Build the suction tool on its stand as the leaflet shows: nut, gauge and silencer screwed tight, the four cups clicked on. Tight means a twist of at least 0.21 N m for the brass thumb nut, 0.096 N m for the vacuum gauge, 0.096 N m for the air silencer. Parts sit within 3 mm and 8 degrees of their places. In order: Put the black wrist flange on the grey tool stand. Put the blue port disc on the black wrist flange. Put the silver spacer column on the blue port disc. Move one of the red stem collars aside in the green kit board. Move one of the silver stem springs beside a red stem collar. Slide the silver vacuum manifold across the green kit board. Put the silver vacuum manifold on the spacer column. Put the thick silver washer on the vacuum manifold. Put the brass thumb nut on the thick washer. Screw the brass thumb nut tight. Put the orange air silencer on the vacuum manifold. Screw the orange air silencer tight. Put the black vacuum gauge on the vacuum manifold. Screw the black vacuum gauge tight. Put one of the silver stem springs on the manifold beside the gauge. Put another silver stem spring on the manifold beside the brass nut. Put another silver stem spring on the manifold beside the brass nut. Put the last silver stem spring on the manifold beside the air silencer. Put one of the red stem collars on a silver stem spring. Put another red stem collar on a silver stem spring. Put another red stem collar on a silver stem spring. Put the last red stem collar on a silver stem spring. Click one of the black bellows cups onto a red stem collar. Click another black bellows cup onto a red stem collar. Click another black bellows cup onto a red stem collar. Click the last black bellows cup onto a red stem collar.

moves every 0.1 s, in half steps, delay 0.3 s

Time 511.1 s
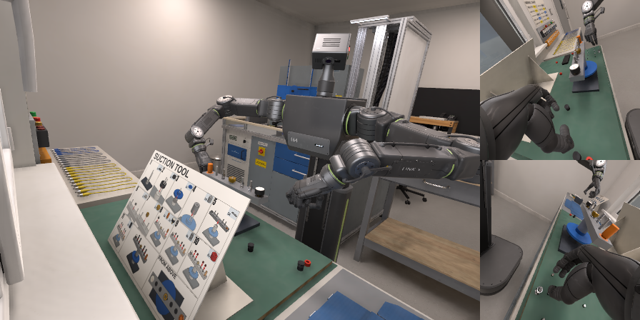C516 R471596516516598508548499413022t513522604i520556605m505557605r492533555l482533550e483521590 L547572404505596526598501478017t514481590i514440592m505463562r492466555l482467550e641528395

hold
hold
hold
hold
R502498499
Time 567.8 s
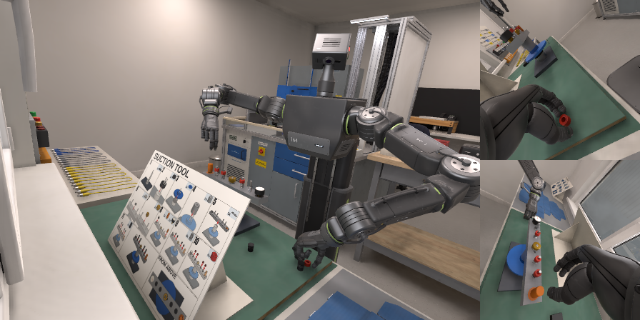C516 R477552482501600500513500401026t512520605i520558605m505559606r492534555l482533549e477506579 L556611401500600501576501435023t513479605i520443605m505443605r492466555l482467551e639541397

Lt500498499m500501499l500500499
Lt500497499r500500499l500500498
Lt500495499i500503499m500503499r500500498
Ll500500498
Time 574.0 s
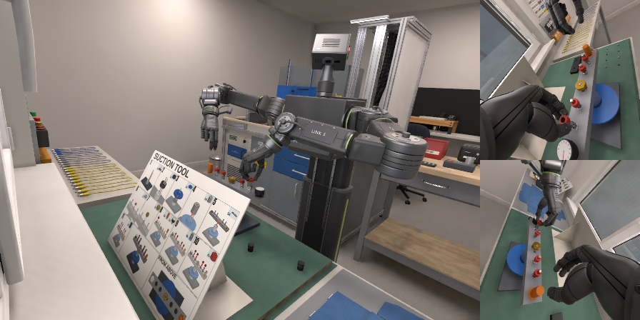C516 R477552482501600500513500401026t512520605i520558605m505559606r492534555l482533549e478505579 L514567442500600502600500498012t513474604i520450605m505449605r492465551l482466547e596528393

hold
Lt499497500
hold
hold
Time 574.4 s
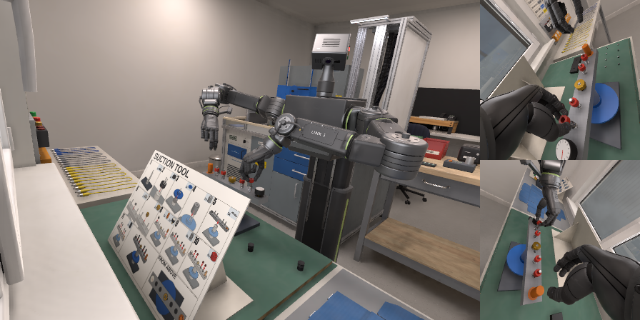C516 R477552482501600500513500401026t512520605i520558605m505559606r492534555l482533549e478505579 L514567442500600502600500498010t513473604i520451605m505449605r492465551l482466547e596529393

L502504501
L502510501i500502500
L502514501m500502500
L502514501
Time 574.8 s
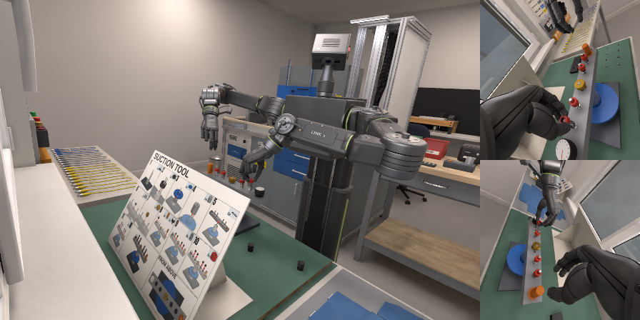C516 R477552482501600500513500401026t512520605i520558605m505559606r492534555l482533549e478505579 L514567442500600502600500498009t512472604i520451605m505450605r492465551l482466547e596529393

L502514501t501497499
L502512501i499502499m500502499
hold
Lt500496499
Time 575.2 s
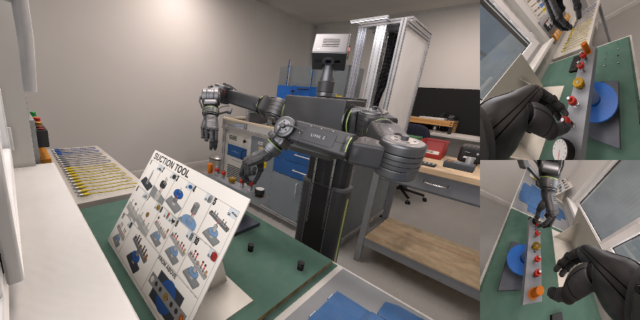C516 R477552482501600500513500401026t512520605i520558605m505559606r492534555l482533549e478505579 L514570442500600502600500498009t512472604i520452606m505450605r492465551l482466547e596530393

hold
hold
Lt500498500i500501500m500501500
Lt500499500i500501500m500501500
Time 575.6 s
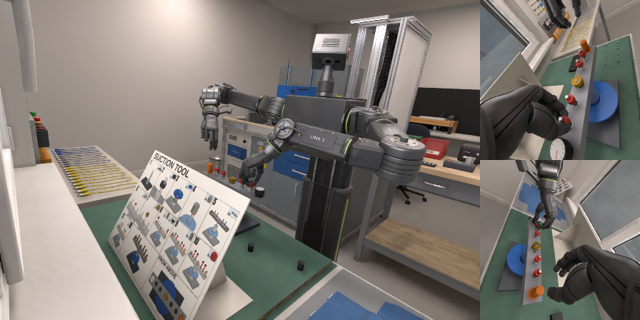C516 R477552482501600500513500401026t512520605i520558605m505559606r492534555l482533549e478505579 L513571442500600502600500498009t513472604i520452605m505450605r492465551l482466547e596531393

Lt500500499i500499500m500499500
Lt500500499
L502500501t500501500i500498500m500498500
Lt500502500i500497500m500497500
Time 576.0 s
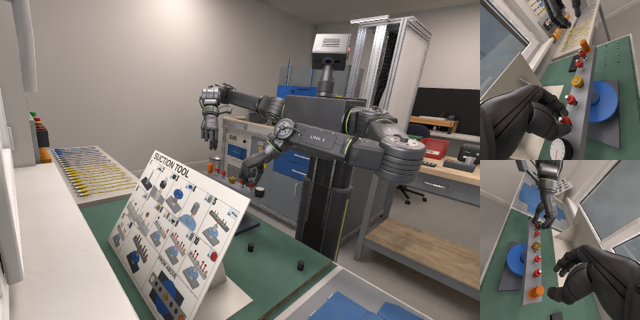C516 R477552482501600500513500401026t512520605i520558605m505559606r492534555l482533549e478505579 L514571442500600502600500498012t512475605i520451606m505449605r492465551l482466547e596531393

Lt500506500i500492500m500493500r500500501l500500501
Lt500505500r500501502l500501502
Lt500502500m500496500r500501503
Lm500499500l501501502
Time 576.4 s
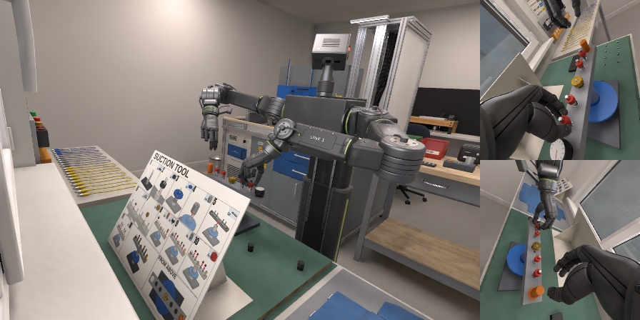C516 R477552482501600500513500401026t512520605i520558605m505559606r492534555l482533549e478505579 L513571442500600502600500498016t512476605i520448606m505447605r492465551l482466547e596531393

Lr500500502
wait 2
R475524516500498500500t500498500i500502500m500502500 L502476499
R448548531500494500500 L505452491
R423572545500490500500 L503432466502496501500
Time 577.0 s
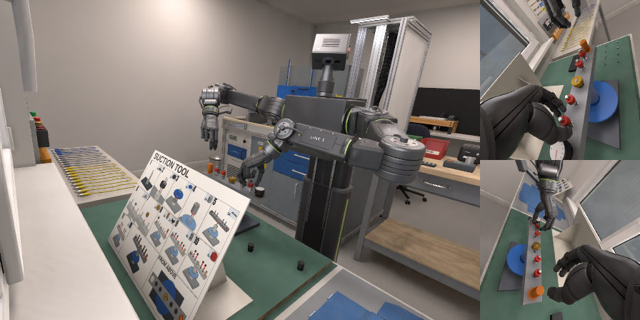C516 R477552482501600500513500401026t512520605i520558605m505559606r492534555l482533549e478505579 L513571442500600502600500498025t512479604i520442606m505442605r492466555l482467550e596531393

R415582551499490502500 L502424438500494500500
R413584553501490502500 L503422416500492500500
R414584549501490502500 L506426410500492500500
R414582549501488502500 L507446431
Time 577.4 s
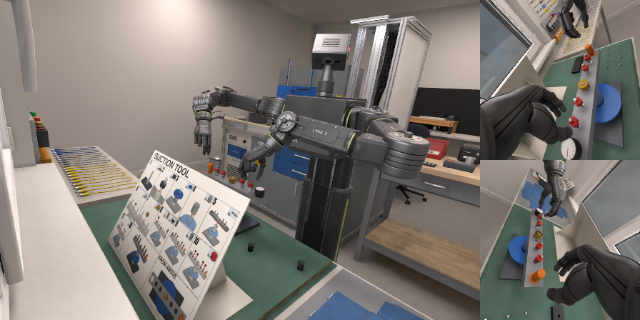C516 R468560487501600500517500401029t512518605i520560605m505560606r492534555l482533549e478509581 L514564439500600502600500499025t512479604i520442606m505442605r492466555l482467550e597528393

R411584550499488502500e489514480 L504470462500496500500
R410584554499488502500
R408584556499490502500
R408582556501490502500
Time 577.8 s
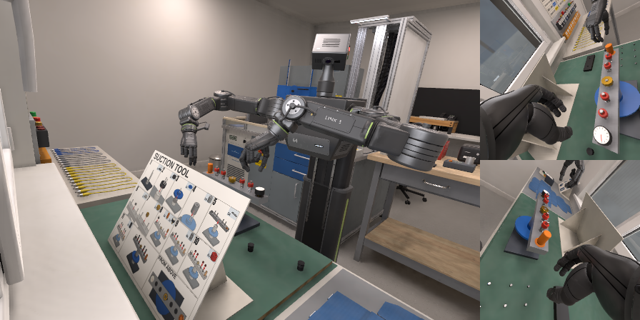C516 R454574495501600500523500403030t512518605i520560605m505561606r492534555l482533549e478514582 L514553426500600503600500503025t512479604i520442606m505442605r492466555l482467550e603522391

R411578552501490502500
R431568541501490502500
R453556528
R475544514499496502500
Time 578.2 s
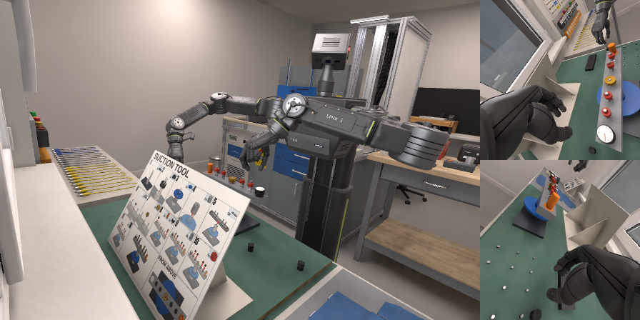C516 R438588504501600500529500404030t512518605i520560605m505561606r492534555l482533549e476517578 L514552425500600502600500504025t512479604i520442606m505442605r492466555l482467550e603521391

R490532506
R499520502
hold
hold
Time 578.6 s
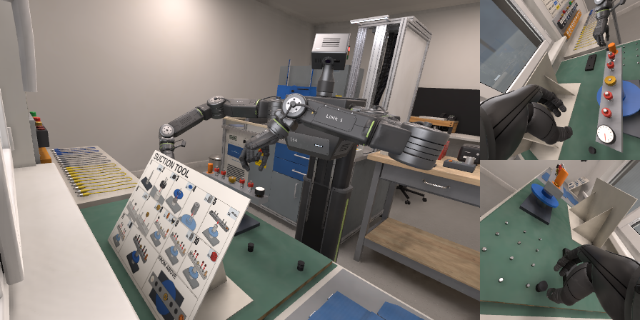C516 R430597508501600500532500405030t512518605i520560605m505561606r492534555l482533549e473522571 L514553425500600502600500504025t512479604i520442606m505442605r492466555l482467550e603521391

hold
hold
hold
L504498501
R504496499
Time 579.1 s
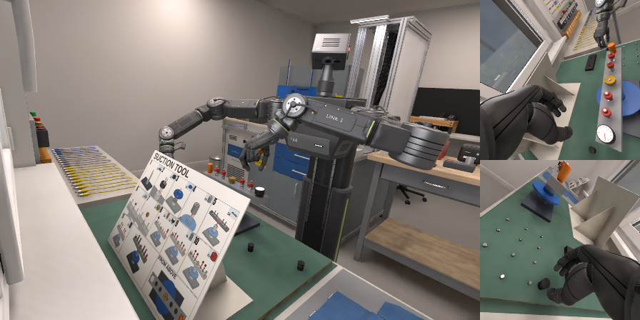C516 R430600509501600500533500405030t512518605i520560605m505561606r492534555l482533549e473523570 L514553425500600502600500504025t512479604i520442606m505442605r492466555l482467550e603521391

hold
R504496499
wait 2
R504514499
R504530499
R504544499
R504546499
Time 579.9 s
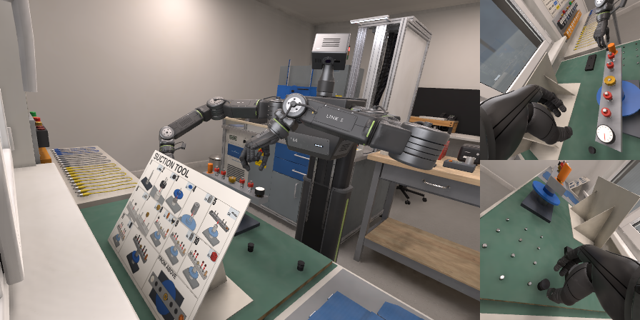C516 R430599508500600500533500405030t512518605i520560605m505561606r492534555l482533549e473523571 L514552425500600502600500504025t512479604i520442606m505442605r492466555l482467550e603521391

R504536499
R504526499
R504518499
R504512501
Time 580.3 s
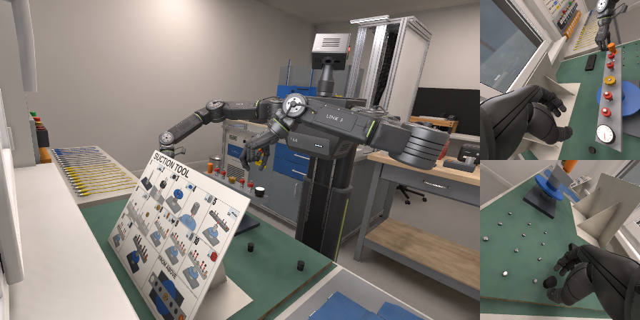C516 R430606508501600500533500405030t512518605i520560605m505561606r492534555l482533549e472526569 L514552425500600502600500504025t512479604i520442606m505442605r492466555l482467550e603521391

R504508501
hold
hold
R504498499
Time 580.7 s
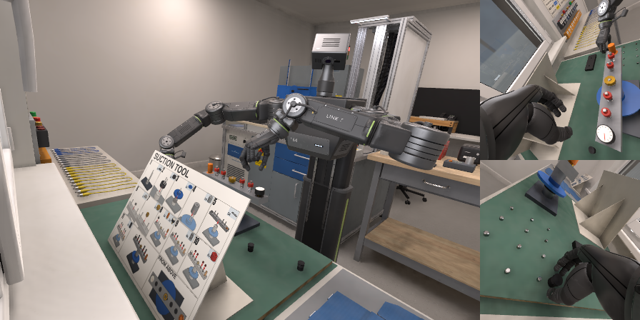C516 R431610508501600500533500405030t512518605i520560605m505561606r492534555l482533549e472528567 L514552425500600502600500504025t512479604i520442606m505442605r492466555l482467550e603521391

hold
hold
R502498501t501506500i499495500m500494499
hold
Rt500506500i500495500m500494500
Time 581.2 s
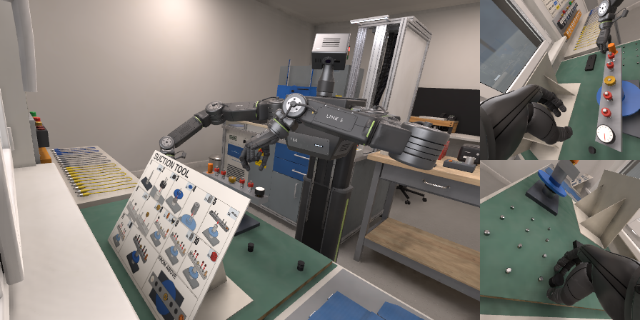C516 R431610508500600500533500405030t512518605i520560605m505561606r492534555l482533549e472529567 L514552425500600502600500504025t512479604i520442606m505442605r492466555l482467550e603521391

R502496501t500505500i500495500m500495500
Rt500504500i500495500m500495500
Rt500505500i500494500m500495500
R502498501t500500499i500494500m500499500
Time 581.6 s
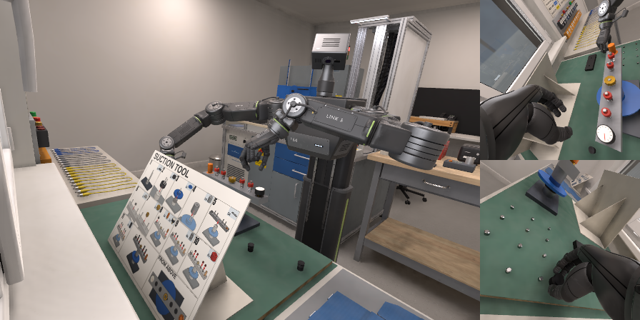C516 R431610508501600500533500405019t513524605i520556605m505555605r492534555l482533549e472529567 L514552425500600502600500504025t512479604i520442606m505442605r492466555l482467550e603521391

R502498501t500505498i500498499m500498498
R504490501t501510497i499498499m500496498r500500498l501500498
R504482501t501508498i499501499m500497498
R504472501i500499499r500500497
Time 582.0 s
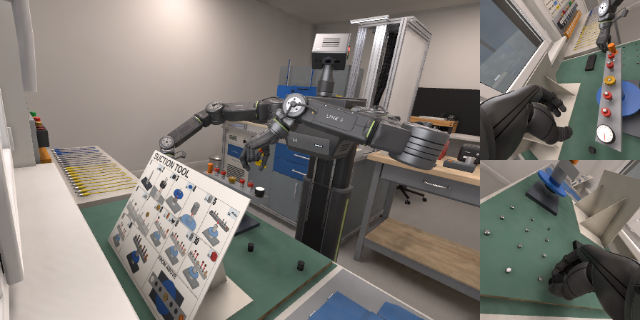C516 R431610508500600500533500405013t513525605i520549606m505552606r492534555l482533549e472529567 L514552425500600502600500504025t512479604i520442606m505442605r492466555l482467550e603521391

R502468501t500505499i500498499l500500498
R502464499m500496499r500500498
R502464499r500500498l500500498
R502474501
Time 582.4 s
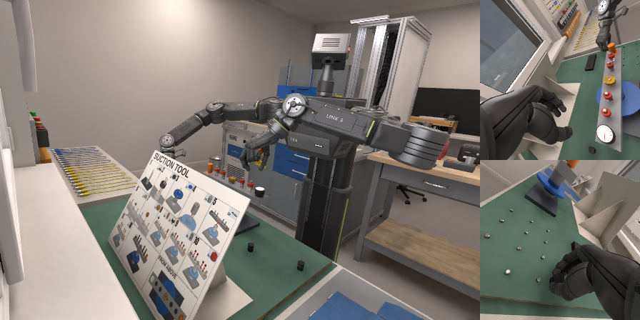C516 R431607509500600500533500405011t513528604i520551605m505552605r492534553l483533548e472528568 L514552425500600502600500504025t512479604i520442606m505442605r492466555l482467550e603521391

hold
hold
Rr500501499l500501499
hold
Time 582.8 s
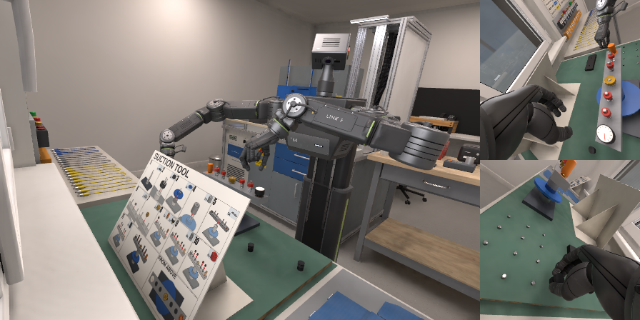C516 R431602508500600500532500405011t513527604i520550605m506552605r492533551l482534545e473525570 L514552425500600502600500504025t512479604i520442606m505442605r492466555l482467550e603521391

hold
R529466485
R558434470
R580408460
R589398456500500500500t499507498r500501499
R591398455t499508498m500495498
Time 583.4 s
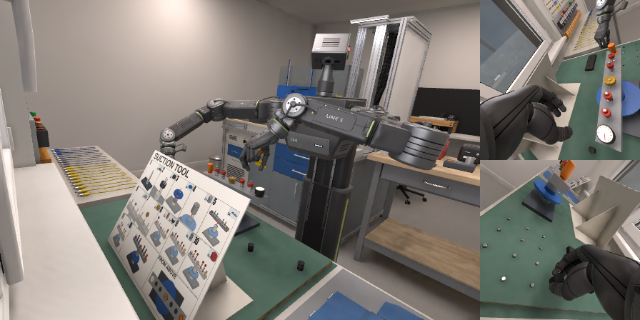C516 R432600507501600500533500405011t513527604i520550605m506552605r492534550l482534545e473525571 L514552425500600502600500504025t512479604i520442606m505442605r492466555l482467550e603521391

R590398452i499498499r500501498l500500499
R590400452
R592400453
R599400450t500508498r499501499l500501499
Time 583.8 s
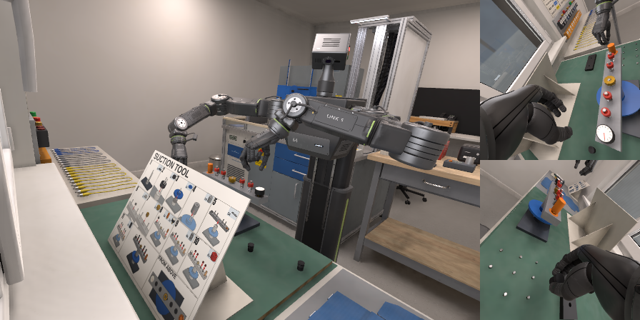C516 R444586501500600500532501405011t513527604i520550605m506552605r492535549l482534545e476519579 L514552426500600502600500504025t512479604i520442606m505442605r492466555l482467550e603521391

R604406448500500500500e498466491
R612422440501500502500e490466476
R614444434e483466462
R604470425499498502500e476472444
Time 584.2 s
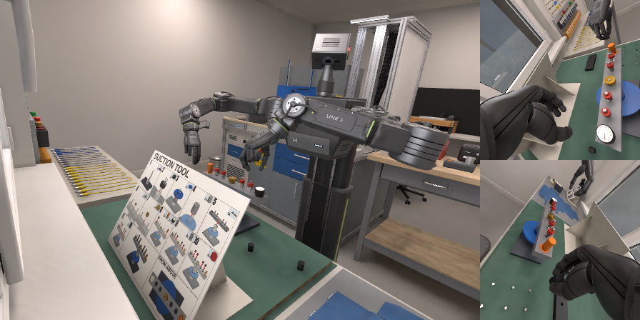C516 R461568492500600500532500405011t513528604i519550605m506552605r492536548l482535543e478515582 L514552425500600502600500504025t512479604i520442606m505442605r492466555l482467550e603521391

R583492423496498501500e474476435
R556510441
R533520463496500499500
R514518485i500498500m499494497
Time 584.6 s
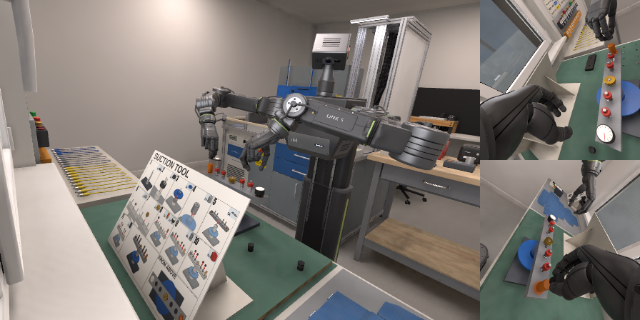C516 R478560481498600501533502405011t513528605i519550605m506552605r491536547l482535543e476510577 L514552425500600502600500504025t512479604i520442606m505442605r492466555l482467550e603521391

Rt500507498i500499500
R502504501t500505498m499495498l500499501
Rr500499501
R502500501l501499501
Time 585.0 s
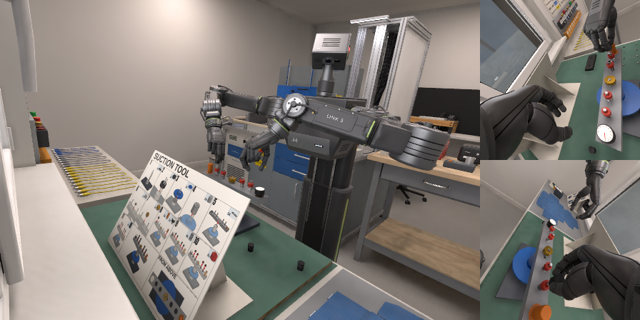C516 R483562475498600500533500406011t513528605i520550605m505552605r491536547l482535543e473508570 L514552425500600502600500504025t512479604i520442606m505442605r492466555l482467550e603521391

Rm500496498
hold
hold
hold
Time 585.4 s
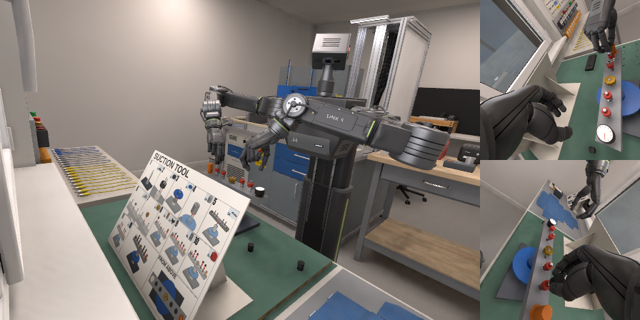C516 R483563475498600499533500406011t513527604i520550605m505552605r491535548l482534544e473508570 L514552425500600502600500504025t512479604i520442606m505442605r492466555l482467550e603521391

R501500502
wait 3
R502502501501500498500
R502504499503500497500
R502506499
R502508501
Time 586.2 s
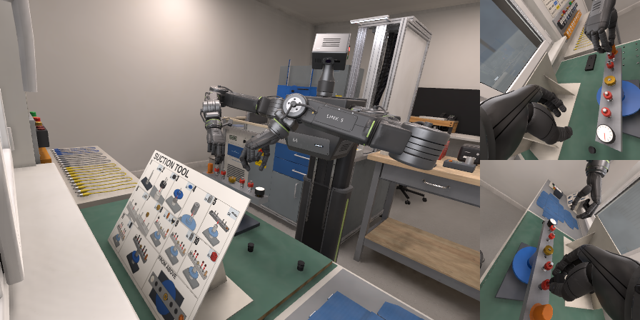C516 R483563475498600499533500406011t513527604i520550605m505552605r491535548l482534544e473509570 L514552425500600502600500504025t512479604i520442606m505442605r492466555l482467550e603521391

R501510502501500498500
R501510502
R501508502
R502508501
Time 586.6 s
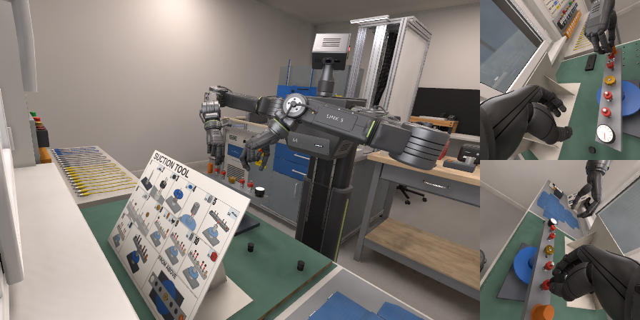C516 R483564475500600501533501406011t513527604i520550605m505552605r491535548l482534544e473509569 L514552425500600502600500504025t512479604i520442606m505442605r492466555l482467550e603521391

hold
Ri500499500m500498500r500500501
hold
hold
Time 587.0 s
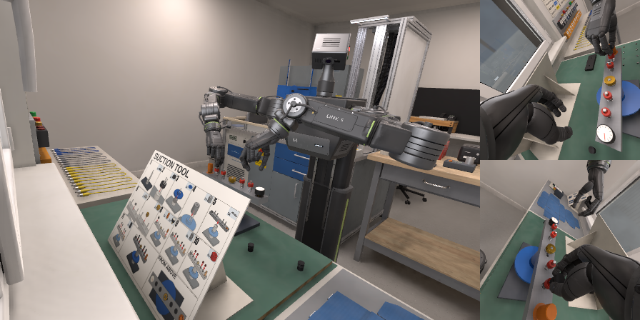C516 R483566475501600501533500406009t513528604i520550605m505551604r491535548l482534544e473509569 L514552425500600502600500504025t512479604i520442606m505442605r492466555l483467550e603521391

R504502501t500507498i500498499m500495498
R504506501t501510497i499496498m500493497r500501499
R504508501
R502508501i499497499r500501498l500501499
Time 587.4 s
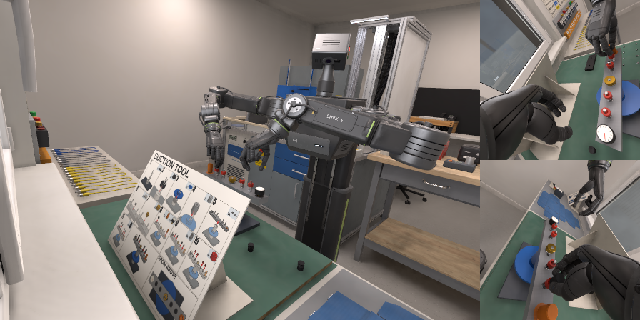C516 R483566475501600501533500406011t513528604i520550605m505552606r491535549l482534544e473510569 L514552425500600502600500504025t512479604i520442606m505442605r492466555l483467550e603521391

R502508501
R501508502t500511496m500493497
R501508502t500513496i499496499
Rt501514496i499495499m500492497
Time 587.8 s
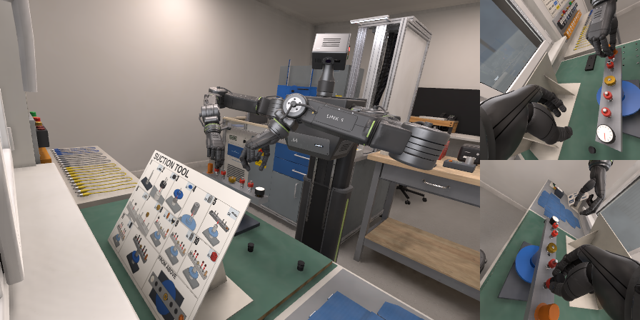C516 R483567475501600501533500406010t513528604i519549604m505552605r491536548l482534544e473510569 L514552425500600502600500504025t512479604i520442606m505442605r492466555l482467550e603521391

R502502501t501514495
R501500502
hold
R501500502
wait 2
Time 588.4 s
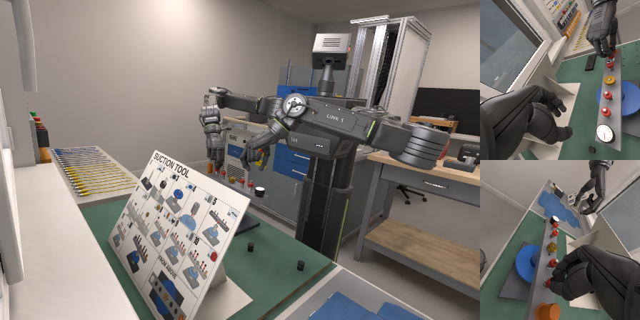C516 R483568475500600501533500406009t513529604i519549605m505552605r491536547l482535543e473510569 L514552425500600502600500504025t512479604i520442606m505442605r492466555l483467550e603521391

R502498501t499510497i500496498m499493497
Rt499507498i500498499m500494498
R502496499t499505499i500499499m500495498
R502494499t499502500i500501500m500497499
Rr500499502l500499501
Rl500499502
Rt499504499i500499500r500499502
Rr500499502l501499502
Rt499503499
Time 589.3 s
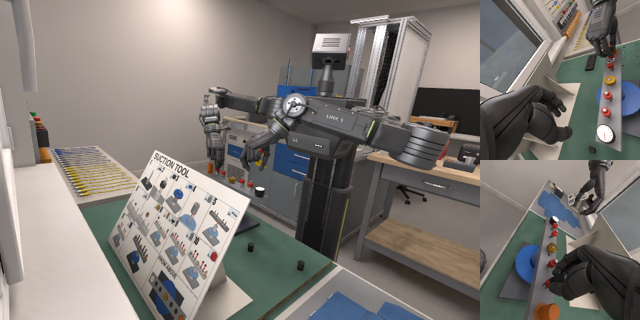C516 R483567475501600501533500406012t513527605i520550605m505552605r491536548l482535544e473510569 L514552425500600502600500504025t512479604i520442606m505442605r492466555l483467550e603521391

hold
Rt499502499m500499499
Rt500501500i500501500m500501500r500500499l500501499
Rt500499500
Rt500498500i500502500m500502500
Rt500498500i500503500m500502500
Rt500497500i500504500m500503500
Rt500495500i500506500m500505500r500500502l500499502
Rm500504500
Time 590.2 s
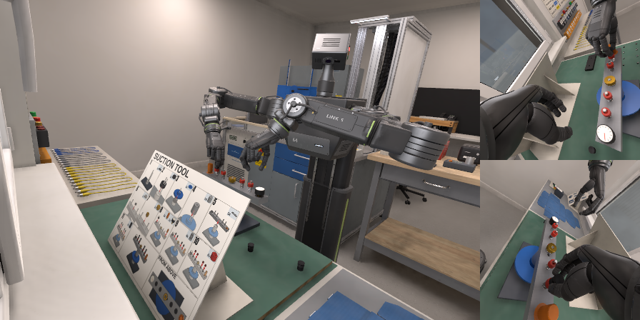C516 R483567475501600501533500406015t513525605i520551605m505554605r492534550l482534545e473510569 L514552425500600502600500504025t512479604i520442606m505442605r492466555l483467550e603521391

Rl500499503
Rr500500502l501499502
Rl501499502
Rr500500502
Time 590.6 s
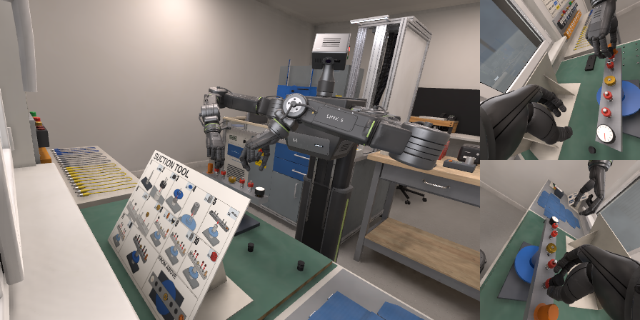C516 R483567475501600501533500406024t513521605i520557605m505558605r492534551l482534546e473510569 L514552425500600502600500504025t512479604i520442606m505442605r492466555l483467550e603521391

Ri500501501r500500502l500500501
Rl500500501
hold
Rr500500501
R502496501 L502506499t500503500i500498500m500498500
R500478500 L505538489
R495460496 L509576475500502500500e525534499
R473452484500506500500 L511606468498504499500e529544500
R446454469500510500500 L514620464498504501500e531548502
